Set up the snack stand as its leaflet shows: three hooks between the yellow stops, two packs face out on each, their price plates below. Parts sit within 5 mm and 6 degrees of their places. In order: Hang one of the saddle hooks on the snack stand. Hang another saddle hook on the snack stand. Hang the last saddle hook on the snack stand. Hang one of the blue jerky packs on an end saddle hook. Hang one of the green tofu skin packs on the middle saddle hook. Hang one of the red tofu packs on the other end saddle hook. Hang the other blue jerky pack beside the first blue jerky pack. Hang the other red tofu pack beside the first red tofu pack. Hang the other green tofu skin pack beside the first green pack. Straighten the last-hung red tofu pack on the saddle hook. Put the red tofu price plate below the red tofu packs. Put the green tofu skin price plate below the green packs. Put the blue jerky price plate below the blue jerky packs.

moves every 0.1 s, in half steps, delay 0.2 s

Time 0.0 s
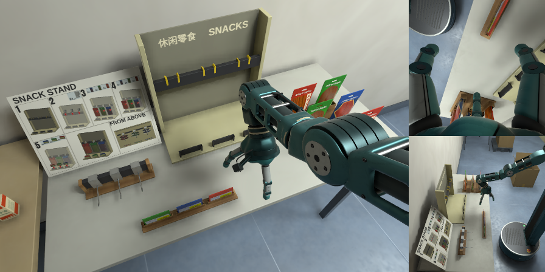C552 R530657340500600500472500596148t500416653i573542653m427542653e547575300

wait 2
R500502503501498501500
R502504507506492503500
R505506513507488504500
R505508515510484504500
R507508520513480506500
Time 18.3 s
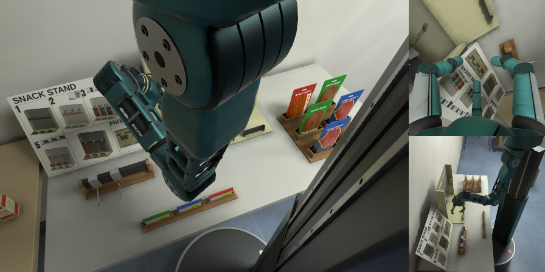C552 R448642376491598520436510424062t500461653i534520652m466520652e486610308

R420556446
R419556443500498500500
R422552443499498499500
R429546444499500499500
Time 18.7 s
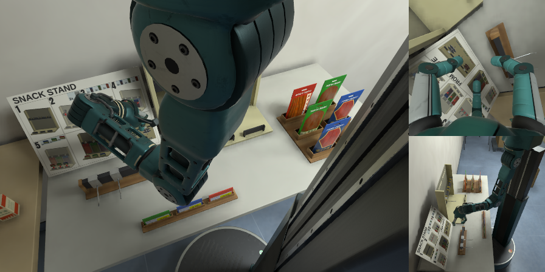C552 R430655365491597520436510424062t500461653i534520652m466520652e480609307

R445540453
R466532466500498500500
R485516481500498500500
hold
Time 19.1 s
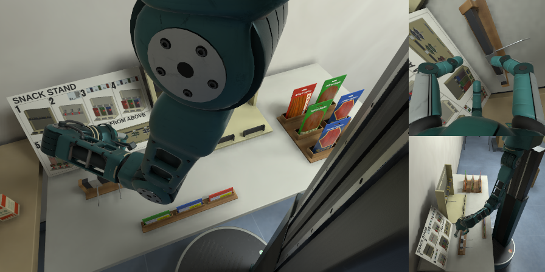C552 R417665354492598520436511424062t500461653i534520652m466520652e472607306

R500500500
hold
hold
hold
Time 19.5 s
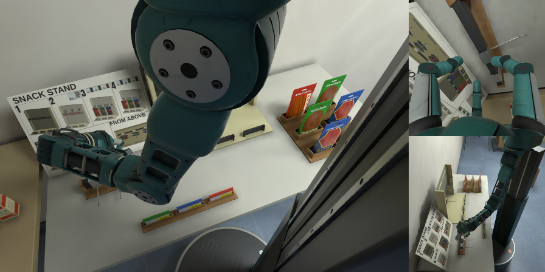C552 R416666352492598520437511423062t500461653i534520652m466520652e471607306

hold
R501520499499500499500
R501542496499502499500t500503500i498499500m502499500
R500548497t500509500i493496500m507496500
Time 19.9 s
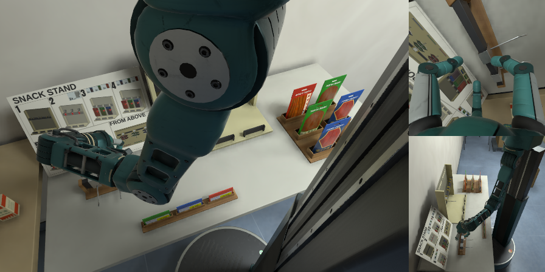C552 R415666352492598520437511423062t500461653i534520652m466520652e471607306

R500540497500500500500t500512500i490494500m510494500
R501524499t500512500i490494500m510494500
R500510500t500512500i499500500m510494500
Rt500512500i502501500m510494500
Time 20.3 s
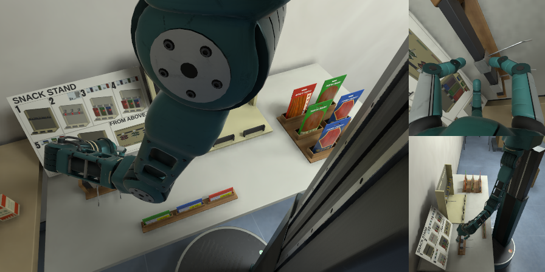C552 R416676352493598519436511424045t500471653i528516653m473516652e470606306

Rt500512500m510494500
Rt500506500m511494500
R500500500t500505500m505497500
Rm505497500
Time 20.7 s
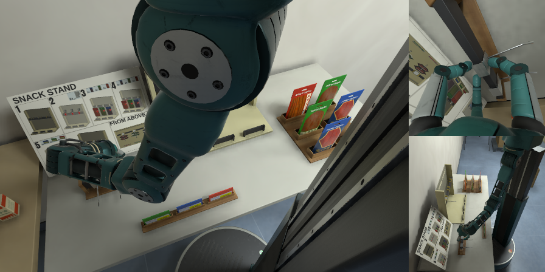C552 R416676352493598520436511423028t500485653i529517653m484509653e469606307

Rt500504498i494497498m503498497
Rt500508496i488493496m508495495
Rt500511494i483490494m512493492
Rt500506497i489493496m507496496
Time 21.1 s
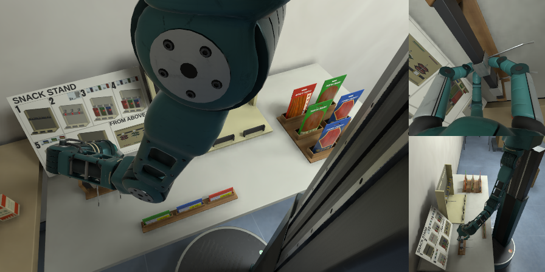C552 R416676352493598520436511423019t500489652i528516652m490505651e469606306

Rt500505498
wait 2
R500496500
R499492501
R499480501
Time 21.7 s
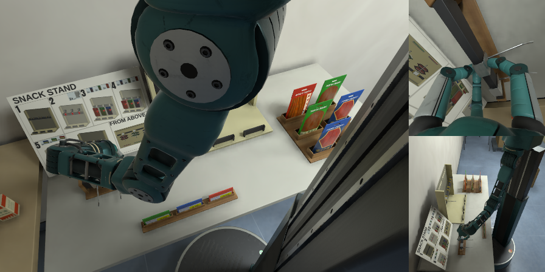C552 R416676352493598519436511423015t500492651i527516652m493504650e469606306

R499464501
R501450501t500506497i487492496m507496496
R501442501t500507496i485492495m508495495
R501444501i485491494m509495495
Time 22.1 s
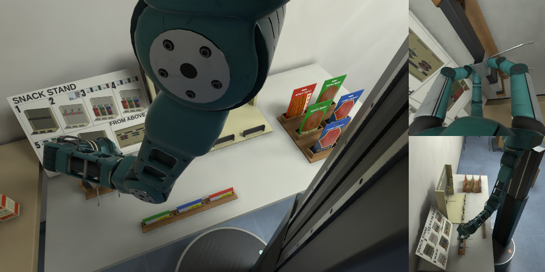C552 R416671352493598519437510423015t500492651i527516652m493504650e471607306

R500452500t500507496
R501474499
hold
hold
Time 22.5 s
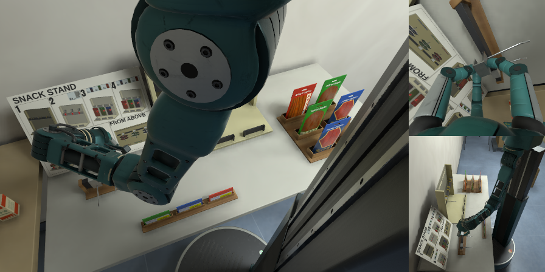C552 R416660352492598520436510424014t500493651i527515652m493504650e472607306

R500498500
R500498500
hold
R503498503
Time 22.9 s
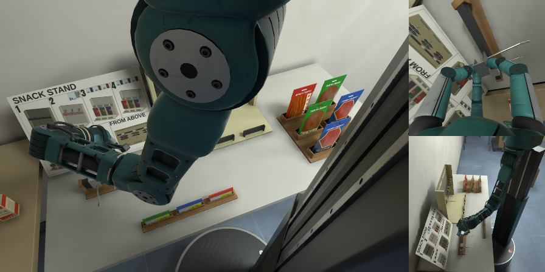C552 R416659352493598520436511423014t500493651i527515652m493504650e472607306

R515486513
R531470528
R550452543
R565438551
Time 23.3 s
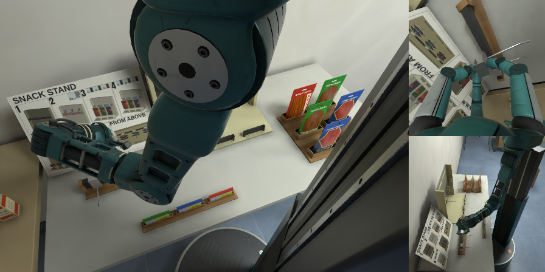C552 R419656354493598520436511423014t500493651i527515652m493504650e474608306

R572438552
R576442550
R582446550500502500500
R584448550
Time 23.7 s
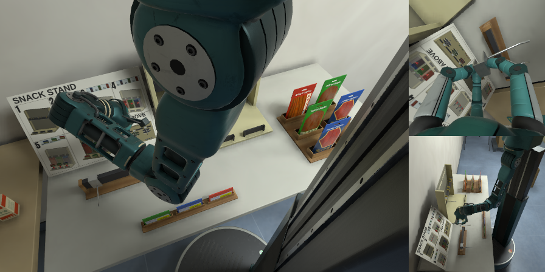C552 R434643365492598519437510423014t500493651i527515652m493504650e481609308

R584452550
R585454553500500500500
R586458554
R586462557
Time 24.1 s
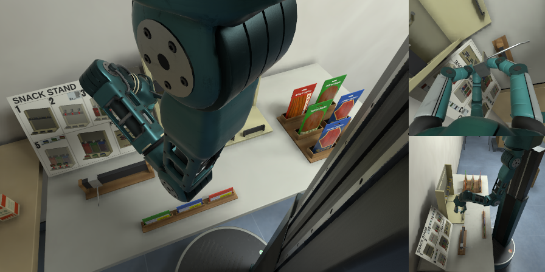C552 R453633376491598519436509424014t500493651i527515652m494504650e487610310

R586464560
R584468563
R582472567500502500500
R580476570
